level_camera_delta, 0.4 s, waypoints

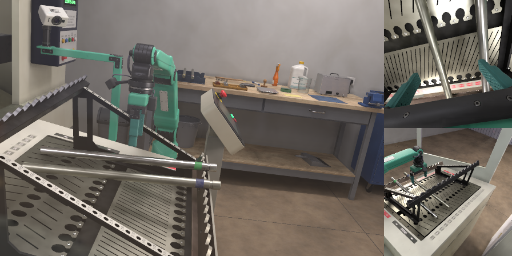R -113 317 982, -1 100 -6, 0 6 100, 109. Camera 1415, 3 27 96, 99 -13 0

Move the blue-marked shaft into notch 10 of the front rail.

R507484512501500500501
